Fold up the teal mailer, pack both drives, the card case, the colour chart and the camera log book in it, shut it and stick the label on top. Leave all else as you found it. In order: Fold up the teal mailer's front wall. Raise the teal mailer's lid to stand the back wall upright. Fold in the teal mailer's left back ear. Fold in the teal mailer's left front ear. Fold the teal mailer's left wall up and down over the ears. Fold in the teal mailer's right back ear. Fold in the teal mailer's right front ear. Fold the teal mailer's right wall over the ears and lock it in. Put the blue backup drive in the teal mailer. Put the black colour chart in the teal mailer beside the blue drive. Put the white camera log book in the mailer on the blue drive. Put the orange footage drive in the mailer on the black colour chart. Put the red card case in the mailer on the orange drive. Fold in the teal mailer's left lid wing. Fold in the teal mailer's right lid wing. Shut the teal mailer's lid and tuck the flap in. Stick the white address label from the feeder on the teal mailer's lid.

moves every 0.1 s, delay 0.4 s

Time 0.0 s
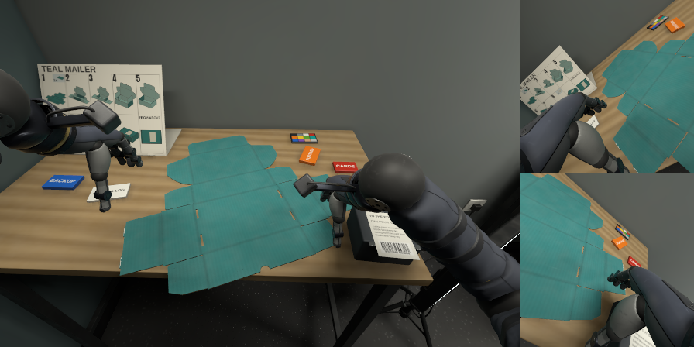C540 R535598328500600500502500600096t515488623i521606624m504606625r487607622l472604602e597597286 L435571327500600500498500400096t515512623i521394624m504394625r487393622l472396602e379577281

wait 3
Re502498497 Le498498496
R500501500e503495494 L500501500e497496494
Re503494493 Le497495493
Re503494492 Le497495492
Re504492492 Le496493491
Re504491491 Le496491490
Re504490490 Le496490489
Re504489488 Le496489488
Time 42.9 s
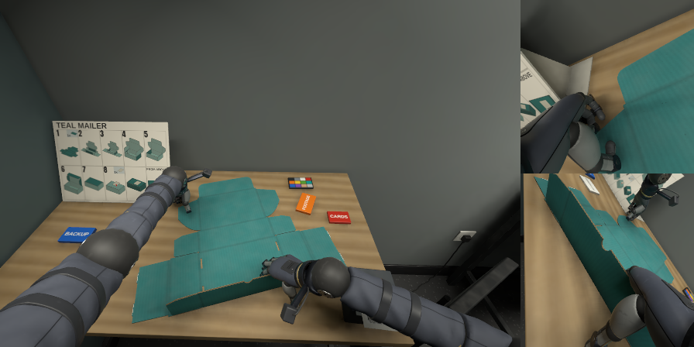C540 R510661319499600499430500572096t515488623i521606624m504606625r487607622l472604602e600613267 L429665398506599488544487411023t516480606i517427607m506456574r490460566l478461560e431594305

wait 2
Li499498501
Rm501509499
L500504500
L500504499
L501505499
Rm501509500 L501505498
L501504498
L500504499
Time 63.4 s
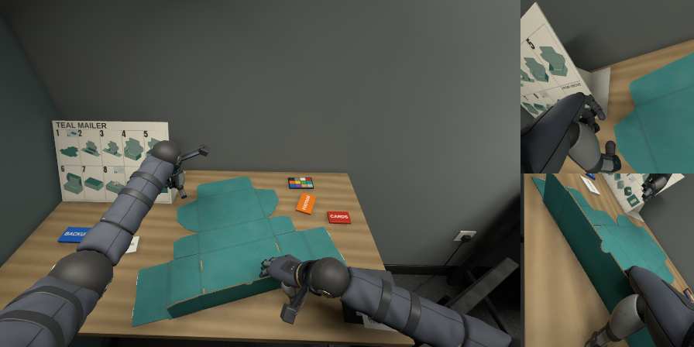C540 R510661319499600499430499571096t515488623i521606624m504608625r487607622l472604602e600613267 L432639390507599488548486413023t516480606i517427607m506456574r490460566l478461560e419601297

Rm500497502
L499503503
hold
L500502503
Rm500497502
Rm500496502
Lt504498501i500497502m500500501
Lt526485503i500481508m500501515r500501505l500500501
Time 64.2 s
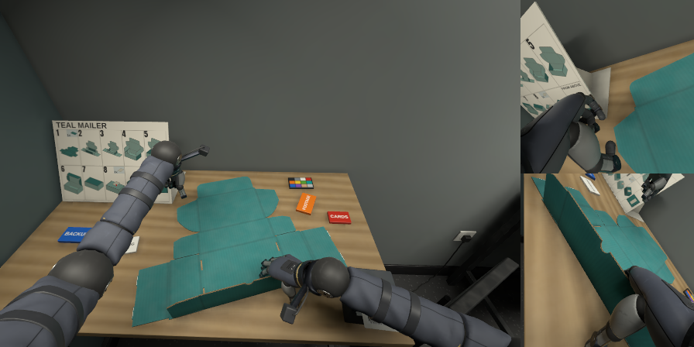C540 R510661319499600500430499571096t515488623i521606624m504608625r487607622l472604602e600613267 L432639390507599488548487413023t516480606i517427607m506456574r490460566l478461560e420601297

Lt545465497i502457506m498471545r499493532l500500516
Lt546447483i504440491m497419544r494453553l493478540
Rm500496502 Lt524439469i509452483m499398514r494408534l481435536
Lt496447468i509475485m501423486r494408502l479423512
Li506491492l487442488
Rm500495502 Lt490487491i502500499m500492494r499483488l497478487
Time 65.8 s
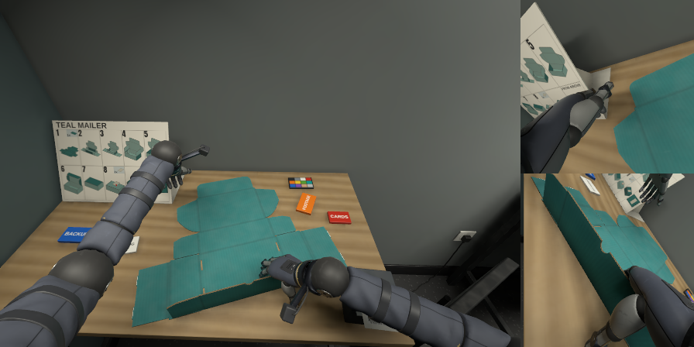C540 R510661319499600499430499571096t515488623i521606624m504607625r487607622l472604602e600613267 L432639390507599488548487413000t564403579i523417606m504413613r487418607l468426594e420601298

Lt513513502
Lt508510500
Lt500507498
Lt489499496
Lt485496495
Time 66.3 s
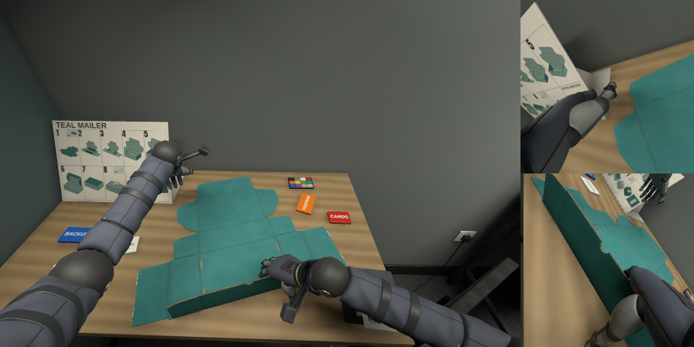C540 R510661319498600500430499571096t515488623i521606624m504607625r487607622l472604602e600613267 L432639390507599488548487413000t569409579i523420605m504416611r487422606l468432591e420601298

Rm500494502 Lt483495495
hold
hold
R503508498495500496500 L497503499501503499500
R503503497496501496500 L494504496503505498500
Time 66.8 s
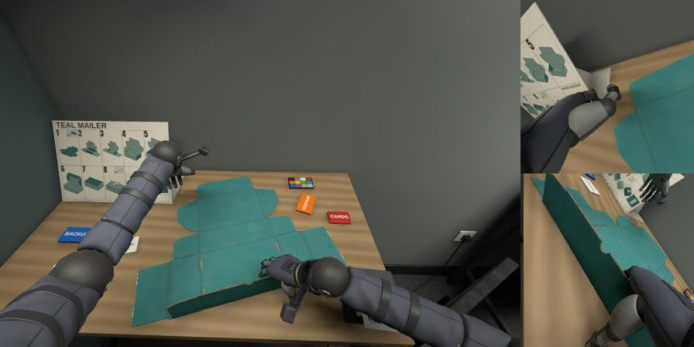C540 R510661319498600500430499571096t515488623i521606624m504607625r487607622l472604602e600613267 L432639390507599488548487413000t562414576i523420605m504416611r487422606l468432591e420601298

R502498498497501496500 L491506493505507497500
R501493498498502497500 L491505492505508497500
R499491498500503498500m500494501 L490507491506509496500
R496491499501505499500m500502499 L488508490506510496500e477509479
R490494497501510500500m500505498 L487512490506510496500
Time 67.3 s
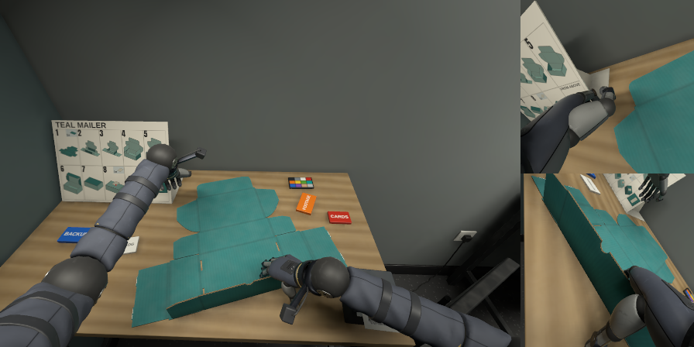C540 R510660318500600499430501572096t515488623i521606624m504608626r487607622l472604602e600613266 L430640388508599491544488411000t553411573i523420605m504416611r487422606l468432591e417603294

R483495496501515501500 L486514491506510496500
R478497495501517501500m500503499 L488517492505508496500
R476498496501517501500 L489517495504505497500
R477499496501515500500 L491518498
R478500497500512500500 L492517500
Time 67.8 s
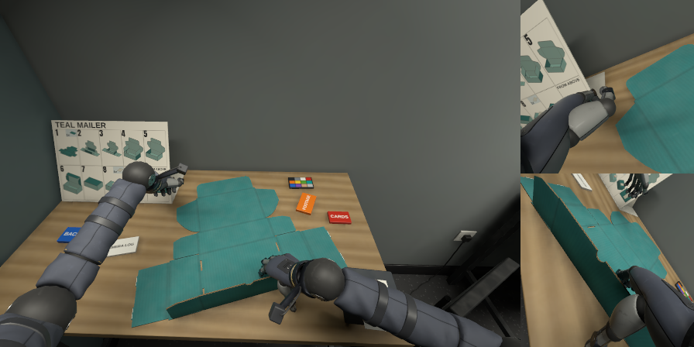C540 R508656317501600499439501579096t515488623i521606624m504604626r487607622l472604602e597615266 L424645384514599500526496404000t553411573i523420605m504416611r487422606l468432591e406608284

R479501496500509500500 L494517501
R481501496500508500500 L494516501
R483501497500506500500 L496514501
R485501497500505500500e483503503 L497513501
R488501498500504500500 L498511501
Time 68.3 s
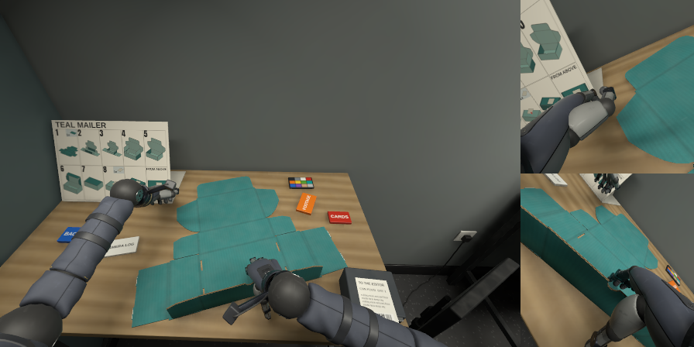C540 R496656315500600500463500593096t515488623i521606624m504606625r487607622l472604602e581624265 L419654382517598503520500402000t553411573i523420605m504416611r487422606l468432591e403611277

R490501499 L499509502
R494501499500501500500
hold
hold
hold
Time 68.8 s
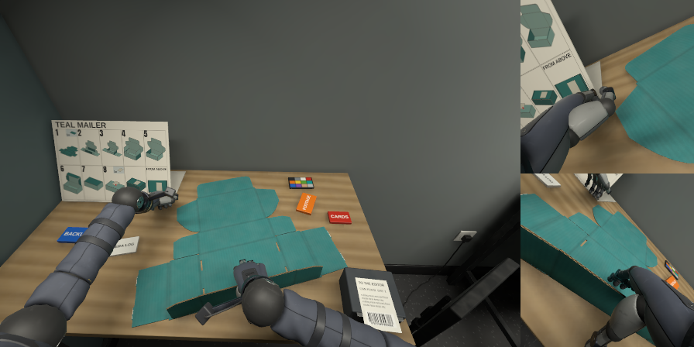C540 R487656314500600500473500596096t515488623i521606624m504606625r487607622l472604602e570627266 L417661383517598503520500402000t553411573i523420605m504416611r487422606l468432591e404612278

L500501500
hold
Rt500504501i500490501m500495500r500495500l500497502
hold
R500500501t499505501i500492501m500495500r500496500l500497502 L500501500
Rt499506500i500494500m500495500r500496500l501496502
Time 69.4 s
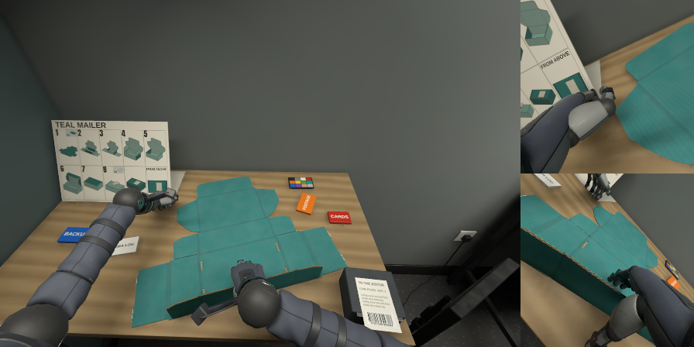C540 R486656313500600500473500596096t515488623i521606624m504606625r487607622l472604602e568627266 L417662383517599503520500402000t553411573i523420605m504416611r487422606l468432591e404612278

R500499502t500506500i500494500m500495500r500496500 L500502499
R500500502t500505500i500495500m500495500r500496500l500497502 L500503499
R500500502t500505500i500494500m500495500r500496500l500497501 L500503499
R500500502t500505500i500494500m500495500r500496500l500497502 L500503500
Rt500505500i500494500m500495500r500496500l500495502 L500502500
